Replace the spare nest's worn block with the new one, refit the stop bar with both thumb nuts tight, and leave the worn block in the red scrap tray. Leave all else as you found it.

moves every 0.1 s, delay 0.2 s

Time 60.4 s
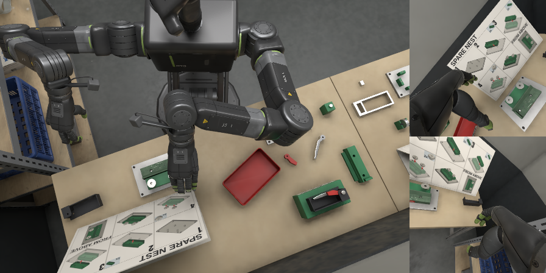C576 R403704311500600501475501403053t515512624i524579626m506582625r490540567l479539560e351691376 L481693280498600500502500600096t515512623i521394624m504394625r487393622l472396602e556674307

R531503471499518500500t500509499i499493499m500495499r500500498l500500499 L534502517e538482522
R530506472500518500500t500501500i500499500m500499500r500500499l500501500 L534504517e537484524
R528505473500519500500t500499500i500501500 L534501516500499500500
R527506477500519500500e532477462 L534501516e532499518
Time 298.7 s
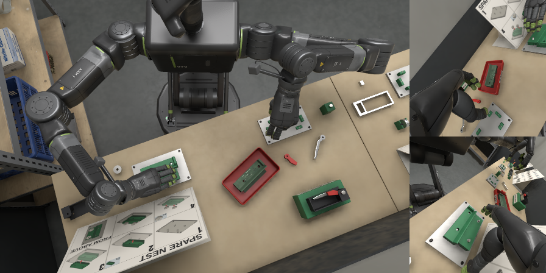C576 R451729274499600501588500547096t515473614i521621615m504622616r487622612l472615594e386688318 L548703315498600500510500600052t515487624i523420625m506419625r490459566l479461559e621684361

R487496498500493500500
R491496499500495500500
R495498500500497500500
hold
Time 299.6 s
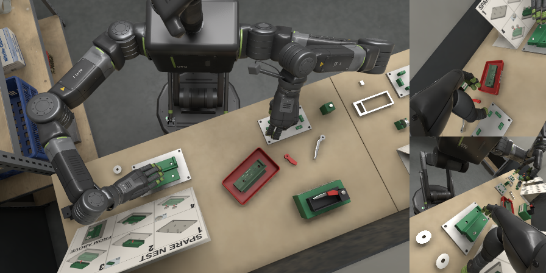C576 R443726272500600500579500561096t515473614i521621615m504622616r487622612l472615594e387688318 L548703315498600500510500600052t515487624i523420625m506419625r490459566l479461559e621684361

Rt500512507i502487508m502488508r501426476l505441507
Rt502511506i502490506m502488507r502439456l507428478
Rt502507504r502471456l505452456
Rt499504501
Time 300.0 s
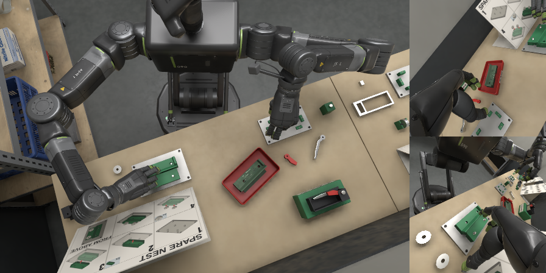C576 R443726272500600500580500561096t515482621i523610622m506612622r489555601l475570605e387688318 L548703315498600500510500600052t515487624i523420625m506419625r490459566l479461559e621684361

Rl500500485
Rt498503501i500499500m500499500r500500497l501500495
R498499501500499500500t500508502i500494501m500493500l501500497
R496500500500497500500t500513501i500489500m500488500r500500499
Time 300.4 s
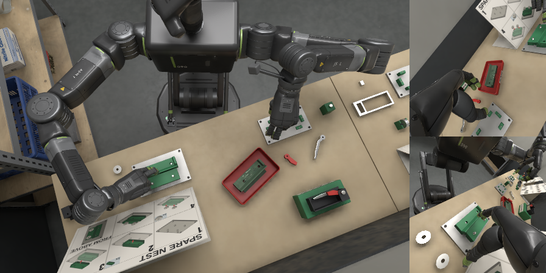C576 R443726272500600500580500561096t515488623i524604625m507606625r490540568l478539562e387688318 L548703315498600500510500600052t515487624i523420625m506419625r490459566l479461559e621684361

R492501499500494500500t500512500m500487500
R489502498500491500500t500510499i500496498m500487500
R487503497500489500500t500511500i500494499m500488500
R485504497500487500500t500513500i500488500m500488500
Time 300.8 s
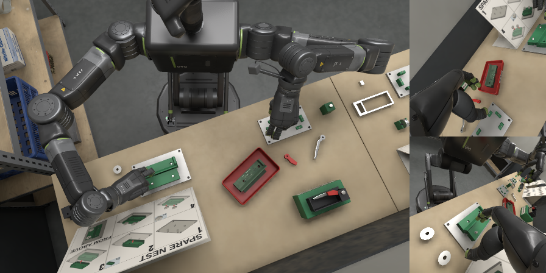C576 R440727271500600500576500565075t515502624i524592626m507593625r490540566l479539560e387688317 L548703315498600500510500600052t515487624i523420625m506419625r490459566l479461559e621684361

R483504497500486500500t500506500i500488500m500494500e508499495
R482504496500485500500t500504500i500495500m500495500
R481503496499485501500t500503500i500496500m500496500
R481504497500485501500
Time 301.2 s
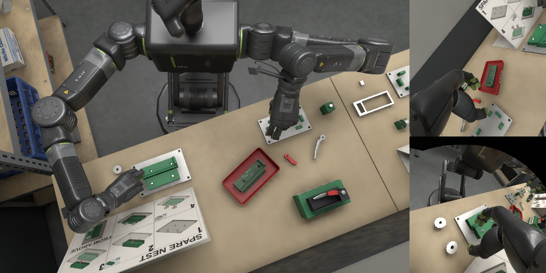C576 R434729269500600501563499578051t515514624i523580625m507580625r490540566l479539560e390689316 L548703315498600500510500600052t515487624i523420625m506419625r490459566l479461559e621684361

R482505497500485500500t500508499i500495499m500496499r500500499l500500499e508495496
R483508497500486500500t500501500i500499500m499500500r499500500e508489497 Le500498502
R487512498499489500500t500509499i500495500m500496499r500500499
R493518499500493500500t500497501i500501501m500501501r500500501e505501498
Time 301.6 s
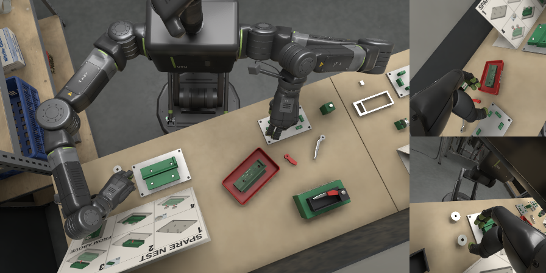C576 R427731267500600501545499589041t515519624i523576625m506575625r490540566l479539560e393689314 L548703315498600500510500600052t515487624i523420625m506419625r490459566l479461559e621684361

R497521500500496500500
R499518500500497501500
R500512501t500498500m500501500
hold
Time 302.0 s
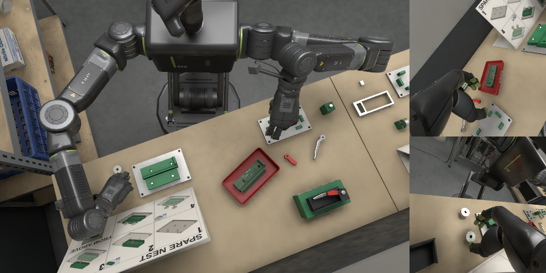C576 R424739266500600500535500593044t515517625i523576626m506576625r490540566l479539559e395689313 L548703315498600500510500600052t515487624i523420625m506419625r490459566l479461559e621683362

hold
R499499501
R500503501
R500507501
R500510501
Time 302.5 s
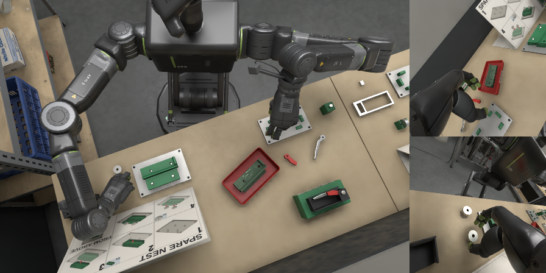C576 R425741266500600500535500594045t515517625i523576626m506577625r490540566l479539559e395690313 L548703315498600500510500600052t515487624i523420625m506419625r490459566l479461559e621683362

R499510501
R499506501
hold
R500499501
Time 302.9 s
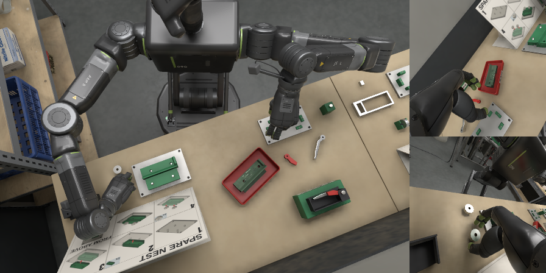C576 R425745266500600501535500594045t515517625i523576626m506577625r490540566l479539559e395692313 L548703315498600500510500600052t515487624i523420625m506419625r490459566l479461559e621683362

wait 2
Rt500506500i500494500m500495500
hold
Rt500506500i500493500m500495500
Rt500505500i500493500m500495500
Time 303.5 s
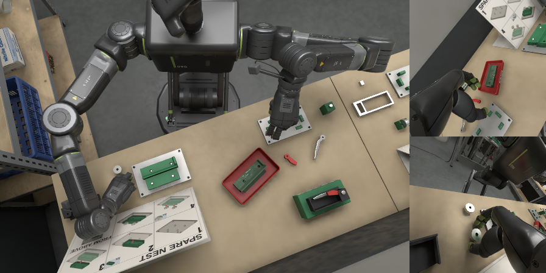C576 R425745266500600500535500594039t515519625i524573626m506574625r490540566l479539559e395692313 L548703315498600500510500600052t515487624i523420625m506419625r490459566l479461559e621683362

Rt500505500i500493500m500495500
Rt500505500i500493500m500495500
Rt500505500i500493500m500495500
Rt500500499i500498499m500495500
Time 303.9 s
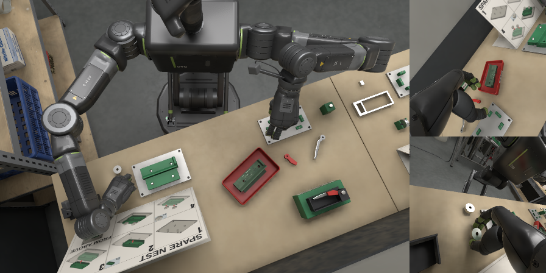C576 R425745266500600500535500594027t515525625i524566626m506568625r490540566l479539559e395692313 L548703315498600500510500600052t515487624i523420625m506419625r490459566l479461559e621683362

Rt500504499i500495499m500499500
Rt501511498i499493498m500498499r500500498
Rt502518496i499491498m500496498r500500497l501500497
Rt502519495i498490497m500494497r500500497
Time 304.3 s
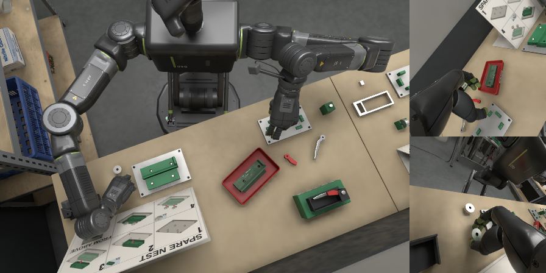C576 R425745266500600500535500594024t515525625i524563626m506565626r490540566l479539559e395692313 L548703315498600500510500600052t515487624i523420625m506419625r490459566l479461559e621683362

Ri498489497m500493497r500500497
R499498501t502518495i498488496r500500497l501500497
R499494501m499492497r500500497
R500488500t502519495i497488496r500500497l500500498
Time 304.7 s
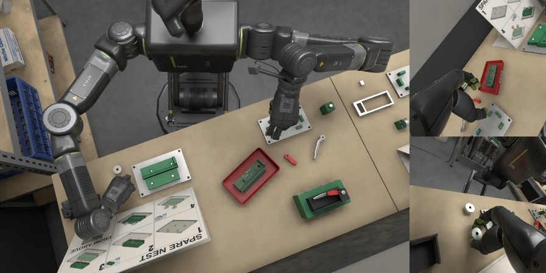C576 R425745266500600500535500594021t515527625i525563626m507564625r490540563l479539556e395692313 L548703315498600500510500600052t515487624i523420625m506419625r490459566l479461559e621683362

R500481501r500501497l500500498
R501476501l500501498
R502471501r500501498e504483501
R506469501e508476501
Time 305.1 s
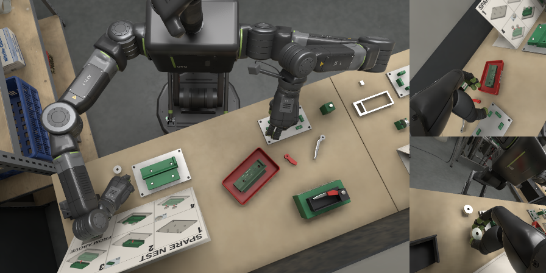C576 R425741266500600500535500594021t515527625i524562626m505564625r490540559l479539554e395690313 L548703315498600500510500600052t515487624i523420625m506419625r490459566l479461559e621683362

R516476504
R527486506r499501499l500501499
R534496507e512495497
R537499507
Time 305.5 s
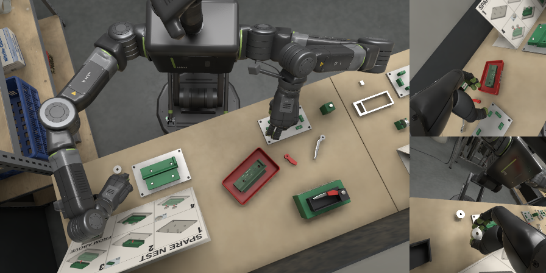C576 R428730267500600500535500594021t515527625i524562626m505564625r490541558l479540552e397683313 L548703315498600500510500600052t515487624i523420625m506419625r490459566l479461559e621684362

R537499507r500501499l500501499
R535500507
R527502506e511499496
R519506504
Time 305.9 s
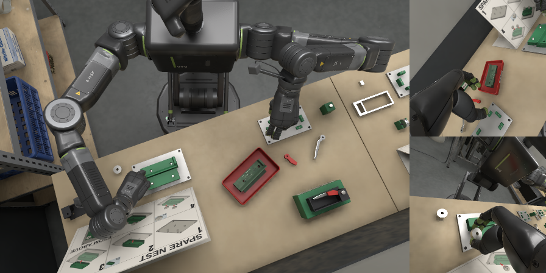C576 R444730269499600500535500594021t515527625i524562626m505564625r490542556l478541551e404682310 L548703315498600501510500600052t515487624i523420625m506419625r490459566l479461559e621683362

R509510503
R503510502
R499507501
hold
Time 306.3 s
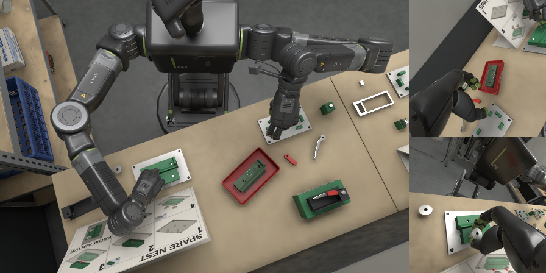C576 R451732270499600500535500594021t515527625i524562626m505564625r490542556l478542551e406682309 L548703315498600500510500600052t515487624i523420625m506419625r490459566l479461559e621684362

R499499501
hold
hold
R499500502
R499501503
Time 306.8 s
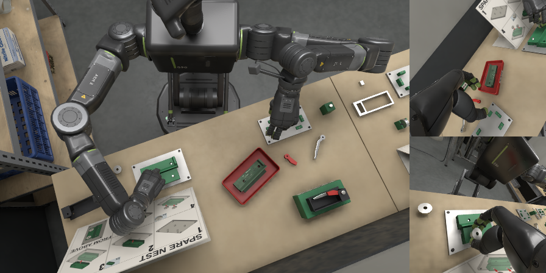C576 R451734271499600500535500594021t515527625i524562626m505564625r490542556l478542551e405683309 L548703315498600500510500600052t515487624i523420625m506419625r490459566l479461559e621684362

R498501503
R498501503
hold
hold
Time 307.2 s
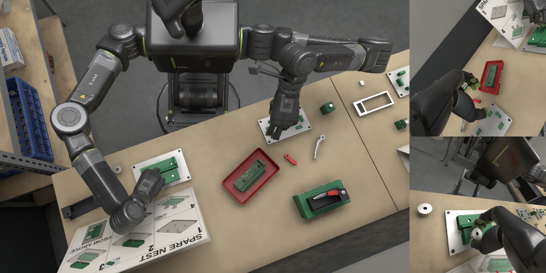C576 R451735271499600500535500594021t515527625i524562626m505564625r490542556l478542551e405683309 L548703315498600500510500600052t515487624i523420625m506419625r490459566l479461559e621684362

hold
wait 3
R500500502
hold
hold
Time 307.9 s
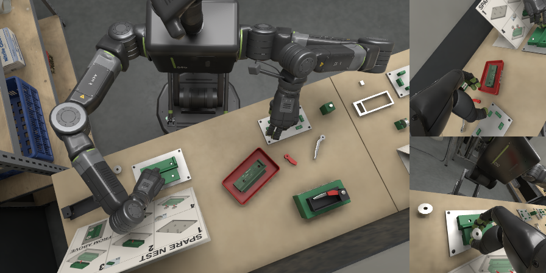C576 R451735271499600500535500594021t515527625i524561626m505564625r490542556l478542551e404684310 L548703315498600500510500600052t515487624i523420625m506419625r490459566l479461559e621684362

hold
R500499502
R500500501
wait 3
R500500502500504500500
R500500502500509500500
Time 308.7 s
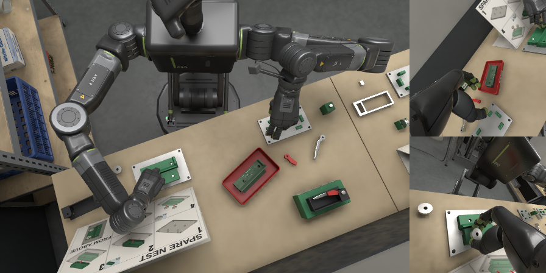C576 R451736271499600500535500594021t515526625i524561626m505563625r490542556l478542551e404684310 L548703315498600500510500600052t515487624i523420625m506419625r490459566l479461559e621684362

R499500502500514499500e489498505
R500500502500518499500
R500500502499521500500
R500500502500521500500
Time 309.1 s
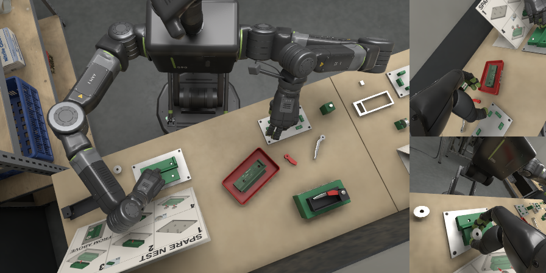C576 R451736271500600501545500589021t515526625i524561626m505563625r490542556l478542551e402684311 L548703315498600501510500600052t515487624i523420625m506419625r490459566l479461559e621684362

R500500501500521500500
R500500501500521500500e483497510
R500499501500521500500
R500499501500521500500
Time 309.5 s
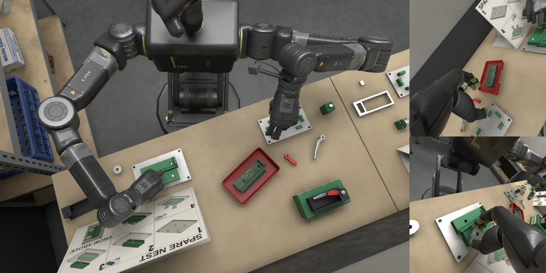C576 R451736272500600500569500573021t514526625i524560626m505563625r490542556l478542551e395683314 L548703315498600501510500600052t515487624i523420625m506419625r490459566l479461559e621683362

R500500501500520499500
R500500501499521499500e484494512
R500499501499521500500
R500499501500521500500
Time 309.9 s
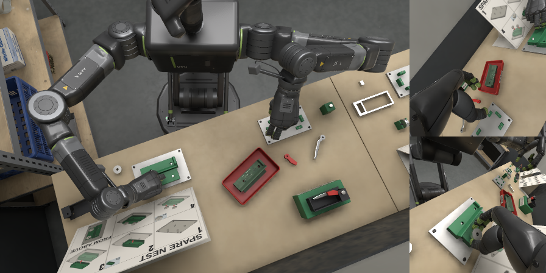C576 R451736272500600501587500550021t514526625i524560626m505563625r490542556l478542551e389682318 L548703315498600500510500600052t515487624i523420625m506419625r490459566l479461559e621683362

R500499500500520500500
R500500500500520500500t503521494m501493498r500501500
R500500501500521500500
R499499501500521500500e490491513
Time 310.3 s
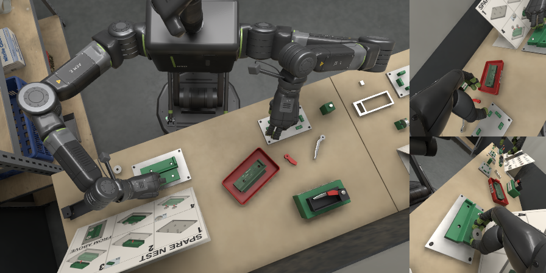C576 R451736272500600501597500523021t514526625i524560626m505564625r490542556l478542551e383680323 L548703315498600500510500600052t515487624i523420625m506419625r490459566l479461559e621683362

R499499500499521500500
R499499500499520500500
R500500501500520500500
R499500501500521500500
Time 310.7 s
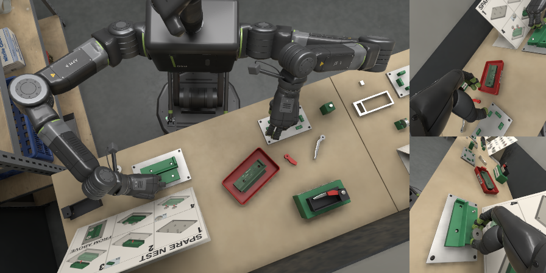C576 R451736272500600501600500494021t514527625i524561626m506564625r490543556l478542551e379677328 L548703315498600500510500600052t515487624i523420625m506419625r490459566l479461559e621683362

R499499501500521500500e494492510
R499499501500520500500t505520494i497489496m500492497
R499500501500520500500e497492508
R499500501500520500500e497494507
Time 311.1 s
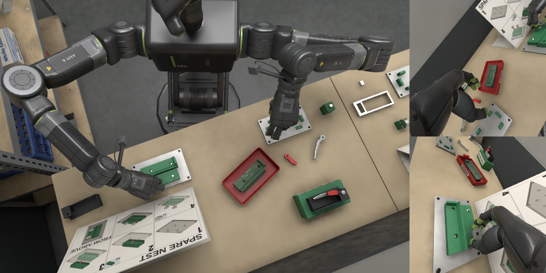C576 R452736273500600501594500466021t513527625i524561626m506565626r490543556l478542551e376673332 L548703315498600501510500600052t515487624i523420625m506419625r490459566l479461559e621683362

R498499501500521500500e497498505
R498499501500521500500e497499504
R499499501500521501500e497501502 L499499501
R499499501500521501500
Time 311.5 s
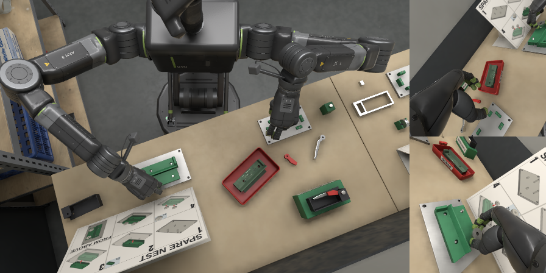C576 R452736273501600501581500441021t515528625i524562626m506565626r490543556l478542551e375671335 L548703315498600500510500600052t515487624i523420625m506419625r490459566l479461559e621683362

R499499501500521500500
R499499501500521500500e504495499
R499500501500521501500e503501496
R498500501500521501500
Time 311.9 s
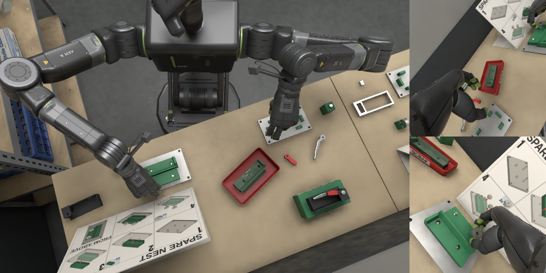C576 R452736272501600500560500420021t516528625i524562626m506565626r490543556l478542551e375669335 L548703315498600501510500600052t515487624i523420625m506419625r490459566l479461559e621683362

R498499501500521501500
R499500501500521500500
R499500501501520500500t501519494m500491496
R498500502501520500500
